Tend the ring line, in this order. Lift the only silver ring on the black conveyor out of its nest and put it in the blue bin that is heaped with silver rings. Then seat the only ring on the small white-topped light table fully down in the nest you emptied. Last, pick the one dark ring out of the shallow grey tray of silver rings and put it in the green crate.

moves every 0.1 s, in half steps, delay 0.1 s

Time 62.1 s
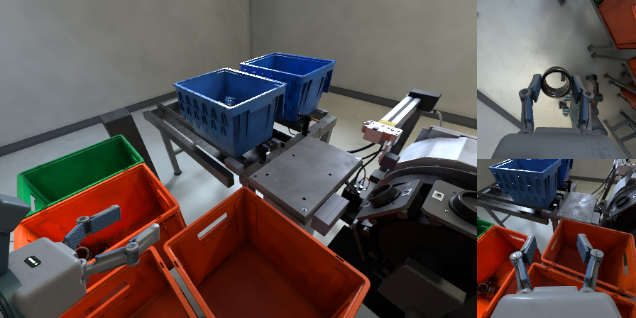C539 R455564291540537584590500457072e484564188 L272581264500598521600500501053e219561202

R555498436500506500500
R565498428500506500500
R570498425500506500500
R570496423500506500500
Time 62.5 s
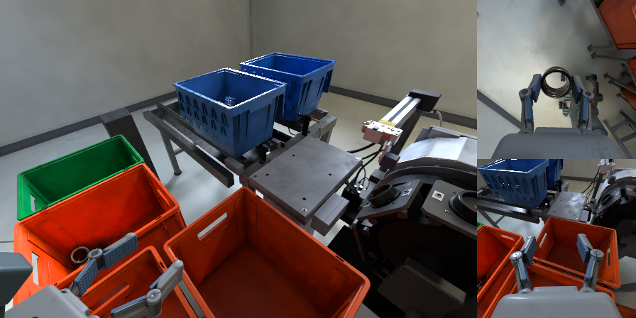C539 R468564278543537583589500454072e491555170 L272581264500598521600500501053e219561202

R570496418500506500500
R570496418498506501500
R572498418498508501500e477432404
R574498417500508500500e470444407
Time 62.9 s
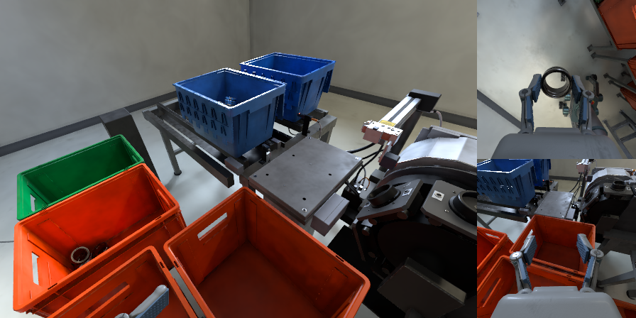C539 R484564260547537580586500450072e490535146 L272581263500598521600500501053e219561202

R576496416500506500500e464452409
R576496416498506501500
R574496417498506501500
R573498420499508498500e464488434
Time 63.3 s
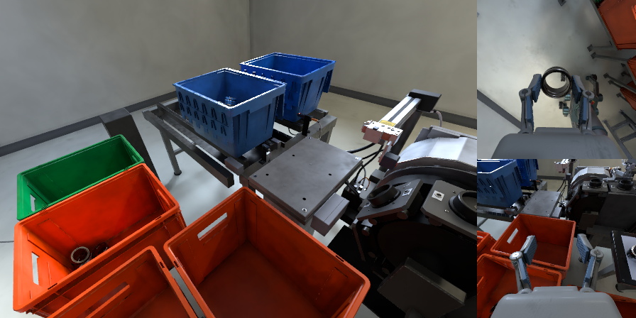C539 R501564242550537578584500446072e482524124 L272581263500598521600500501053e219561202

R571496420499508498500e468512435
R571496420498506501500e472534433
R572496418500506500500e472536440
R574498417500508500500e470522453
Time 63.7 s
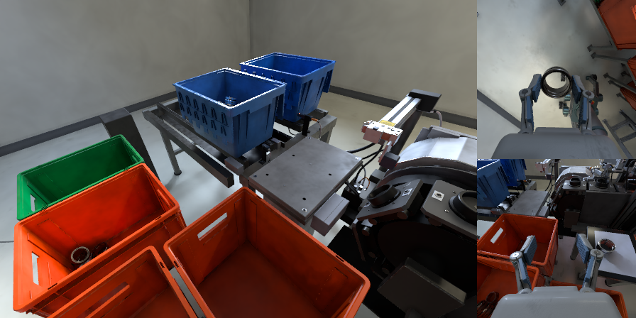C539 R517564225554537575581500442072e474526108 L272581264500598521600500501053e219561202

R575498419500508500500e471510463
R572500424500508500500e475494475
R569504427500506500500e482484485
R562520446498506501500
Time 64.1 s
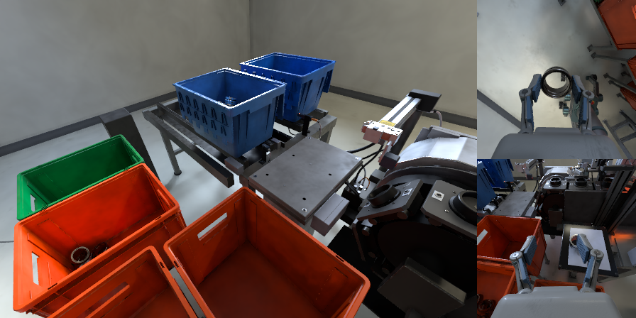C539 R532564210558537573578500438072e467528099 L273581264500598521600500501053e219561203

R557534467
R546544492500504500500
R532546507
R521540512
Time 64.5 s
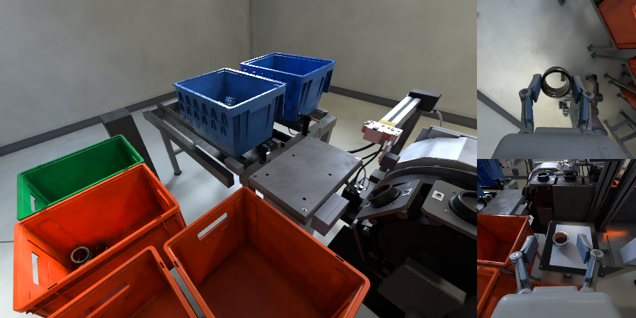C539 R545573203560537571576500435072e469531099 L273581264500598521600500501053e219561202

R513530513
R505514509
hold
L497496497
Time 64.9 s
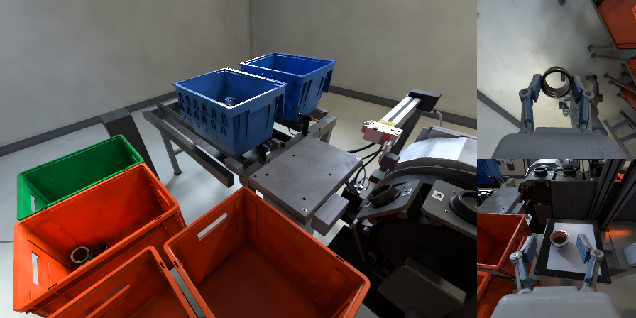C539 R548579205560537571576500435072e473539102 L273581264500598521600500501053e219561202

hold
hold
hold
R509508508
R518520517
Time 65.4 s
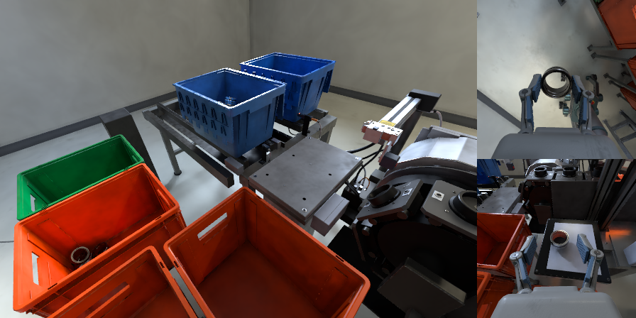C539 R548579205560537571576500435072e473539102 L273581263500598521600500501053e219560202

R525530525
R528534529
R525532525
R519528521
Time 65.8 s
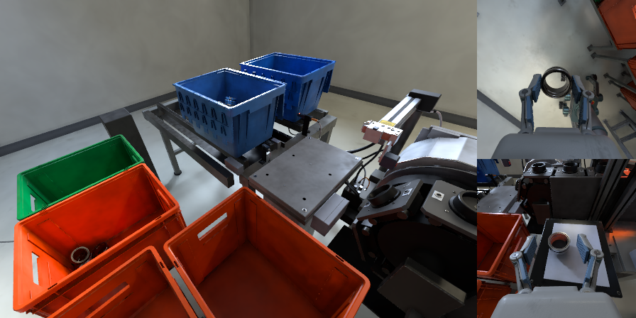C539 R554586211560537571576500435072e478545108 L273581263500598521600500501053e219561202

R514526517e514538523
R510526511e510540518
R504522507500500500500e506532513
R501516502e502520506
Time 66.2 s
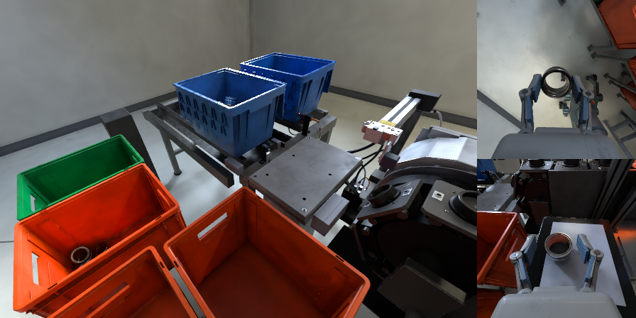C539 R558593215560537571576500435072e481553113 L273581264500598521600500501053e219561202

Re501510504
hold
hold
hold
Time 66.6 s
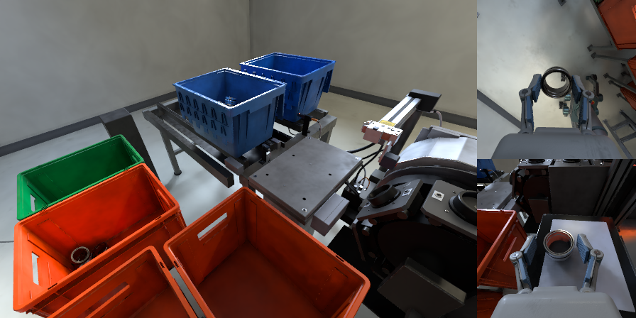C539 R558596216560537571576500435072e481555113 L273581263500598521600500501053e219561202

hold
R499496498500500500460
R499496498500500500460
R497496499500500500460
R497496499500500500460
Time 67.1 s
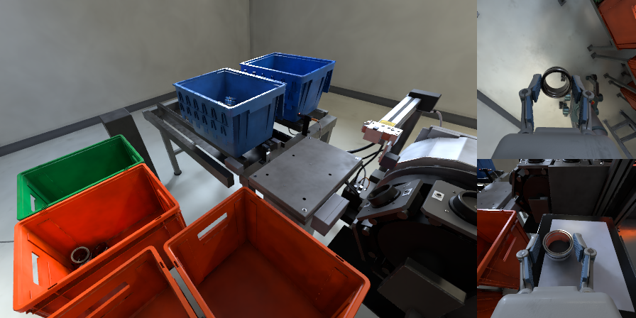C539 R558596216560538571576500435052e481555113 L272581263500598521600500501053e219561202

R497496499500500500490
R499496498500500500490
R499496498500498500490
hold
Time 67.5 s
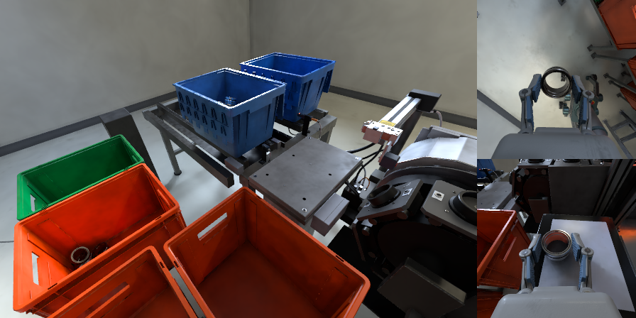C539 R558596216560538571576500435052e481555113 L272581263500598521600500501053e219561202

hold
hold
R497488499
R497470499
R501448496500502500500
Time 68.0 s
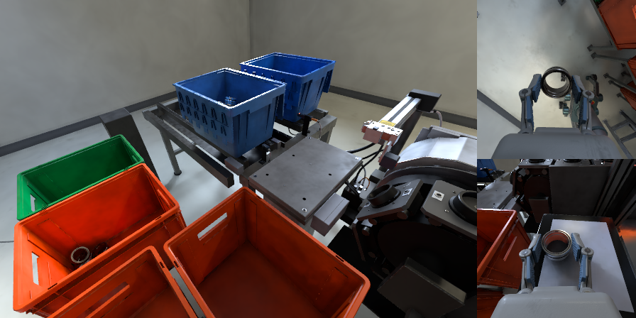C539 R558595216559538571577500436052e481554113 L273581263500598521600500501053e219561202

R505432490
R512430486502510499500
R519438479502524499500
R524450471499534498500
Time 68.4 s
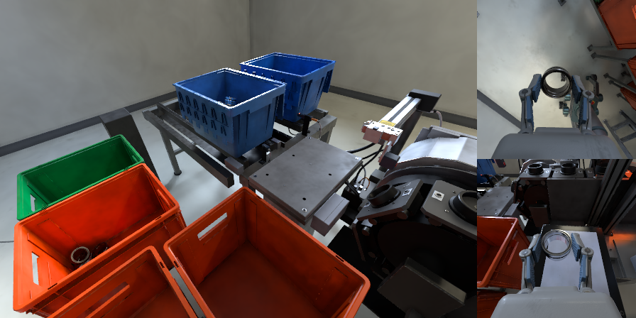C539 R560583214562538569574500433052e481544113 L273581263500598521600500501053e219561202

R529458465499536498500
R532462462502536499500
R531464460502536499500
R531462460499536498500
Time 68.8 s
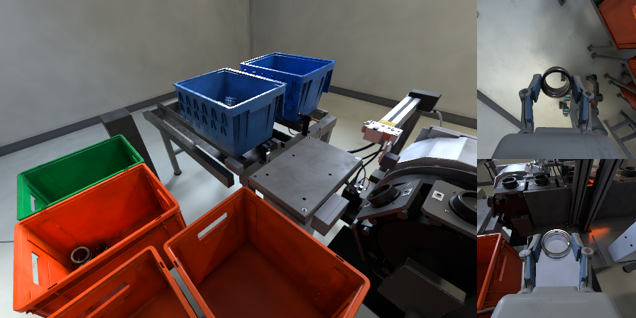C539 R566575207577538550555500416052e481549112 L273581263500598521600500501053e219561202

R531462460499538498500
R532462462502538499500
R529462461500536500500
R526464464499534498500
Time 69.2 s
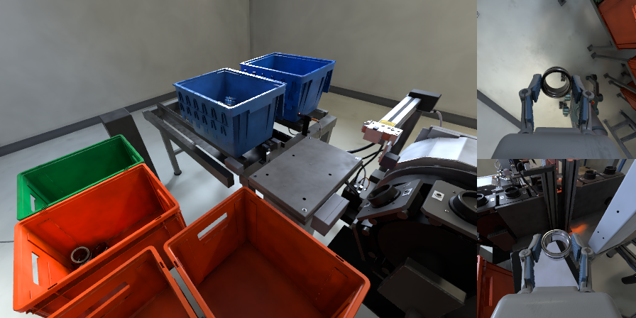C539 R573567199588538527529500404052e483550116 L273581263500598521600500501053e219561202

R525468467499532498500
R522472472500528500500
R519476475500524500500
R515478476499522498500
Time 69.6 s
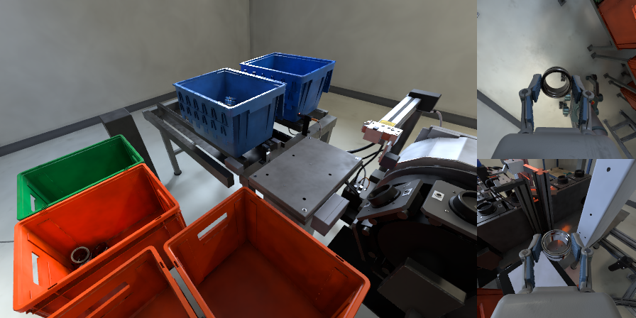C539 R579561192592538506506500400052e485549122 L273581263500598521600500501053e219561202

R514480479499518498500
R508484485499512498500
R502490493
R499494496502502499500
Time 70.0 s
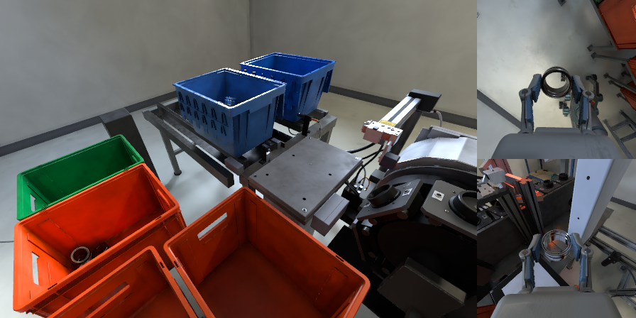C539 R583558188592538493493500400052e487548126 L273581263500598521600500501053e219561202

hold
R497494499500500500500
B502498505
B507492518
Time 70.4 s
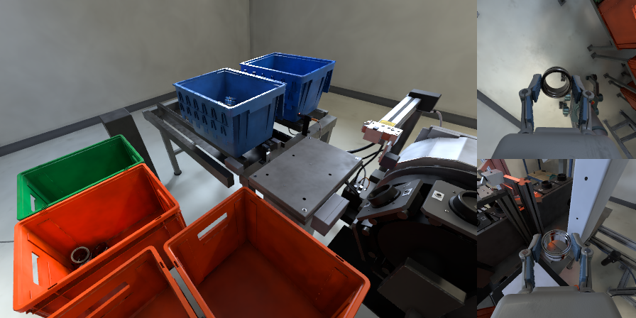C539 R583558188592538493492500400052e487548127 L273581263500598521600500501053e219561202

B514484535
B520478550
B523475557
B523476557
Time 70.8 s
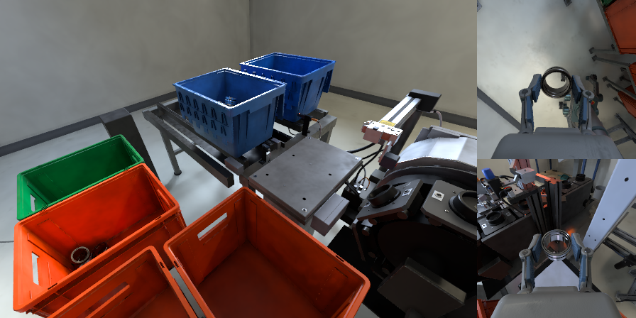C539 R582557217593538502502500400052e494548146 L266581261498598521599500511053e219561195

B521480550
B515486536
B507493518
B505494505
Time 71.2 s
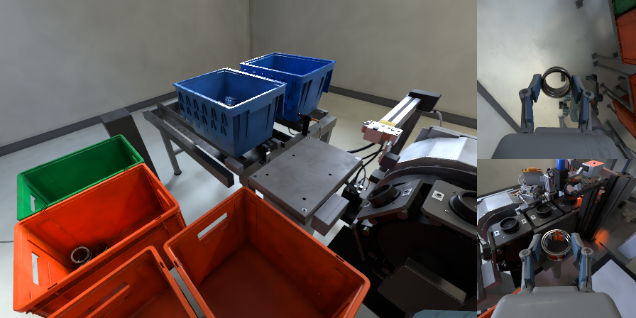C539 R579559257591538514515500401052e500548177 L260581258494598520597500524053e221561184

B511484500
B519470499
B525460500
B529456500
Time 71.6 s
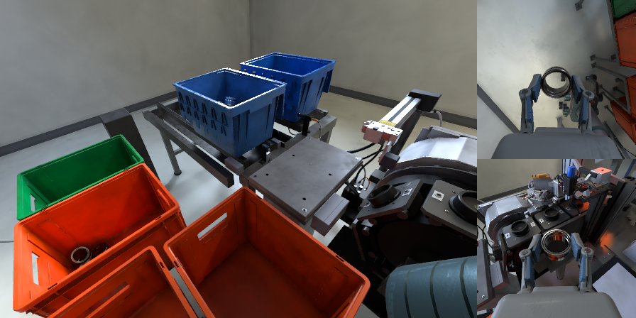C539 R579555266591537516518500402052e505548184 L260582261496598521596499526053e226561190

B528457499
B523465499
B516478500
B508492500
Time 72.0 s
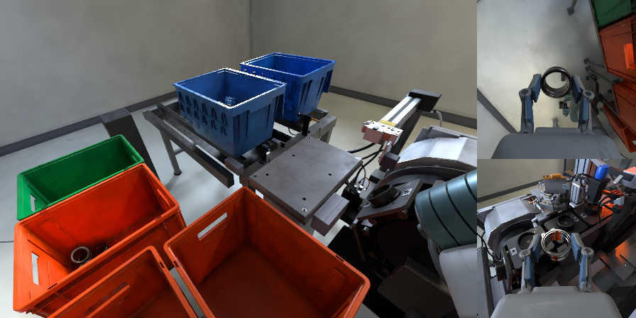C539 R597559283591538516517500402052e520548200 L277581278494598520597501526053e241561207

hold
hold
hold
hold
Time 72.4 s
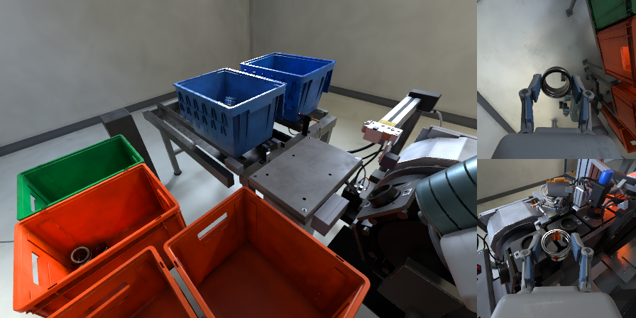C539 R598558286591538516517500402052e521548201 L279581281494598520596500526053e241561207

hold
hold
hold
hold
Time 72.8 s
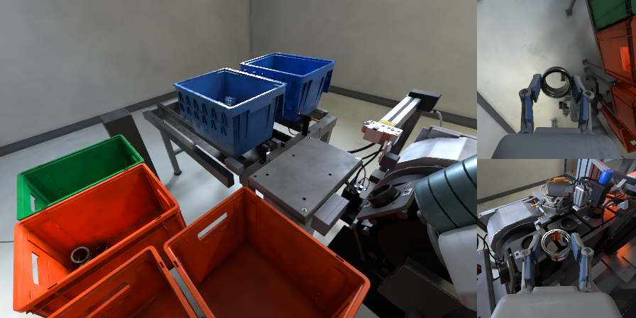C539 R598558286591538516517500401052e521548203 L279581281494598520597500526053e243561209

hold
R513502494 L497498497 B500500500
R534514493
R550524492
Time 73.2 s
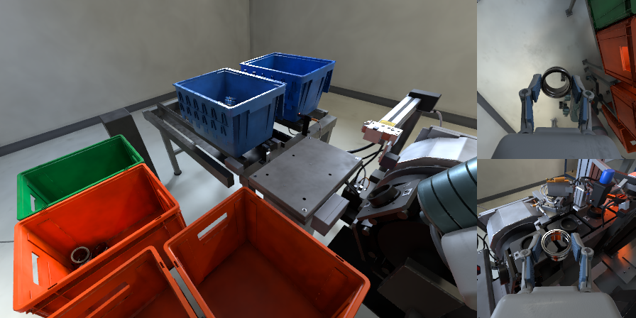C539 R599558286591538516517500402052e521548203 L279581281494598520597500526053e243561208

R558528490
R565532492
R570534494
R566532491
